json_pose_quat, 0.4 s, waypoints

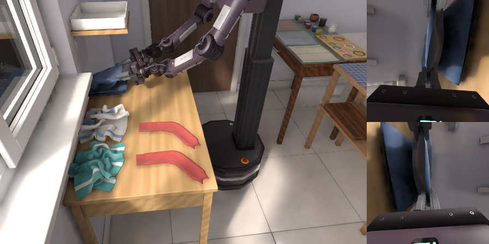R 648 -64 851, 94 19 -28, 29 1 96, 8. L 648 67 849, 95 -16 -29, -29 0 -96, 8. Base. Camera 447 1342 1577, -8 -77 -64, -99 10 0
{"right": {"position": [0.648, -0.064, 0.851], "rotation": [0.369, 0.523, 0.606, 0.472], "gripper": 0.008}, "left": {"position": [0.648, 0.067, 0.849], "rotation": [0.374, -0.533, 0.598, -0.466], "gripper": 0.008}, "base": [0.000, 0.000, 0.000]}

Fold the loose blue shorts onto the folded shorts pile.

{"right": {"position": [0.645, -0.065, 0.838], "rotation": [0.362, 0.529, 0.611, 0.466], "gripper": 0.005}, "left": {"position": [0.644, 0.068, 0.837], "rotation": [0.367, -0.538, 0.603, -0.460], "gripper": 0.006}}
